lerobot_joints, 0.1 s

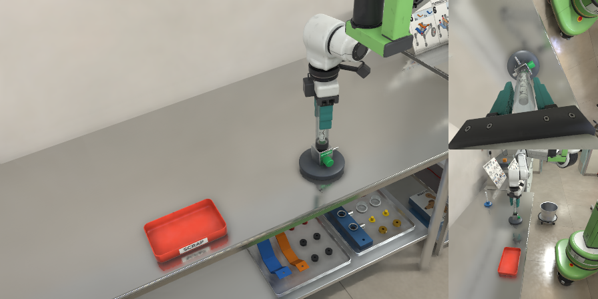R joints 40 92 -110 141 75 -76 33, 669 119 159, 0 0 -100, -93 36 0, 42. Torso joints 472. Base. Camera -91 631 856, 73 -24 -65, -40 -91 -12
{"j1.pos": 40.1, "j2.pos": 91.6, "j3.pos": -110.0, "j4.pos": 140.8, "j5.pos": 75.2, "j6.pos": -76.2, "j7.pos": 33.0, "grip.pos": 45, "t1.pos": 472.0, "forward.pos": 0.0, "left.pos": 0.0, "turn_left.pos": 0.0}

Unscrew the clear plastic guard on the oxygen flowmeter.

{"j1.pos": 40.9, "j2.pos": 89.0, "j3.pos": -108.5, "j4.pos": 140.8, "j5.pos": 74.8, "j6.pos": -79.2, "j7.pos": 59.5, "grip.pos": 45, "t1.pos": 471.1, "forward.pos": 0.1, "left.pos": 0.0, "turn_left.pos": 0.0}
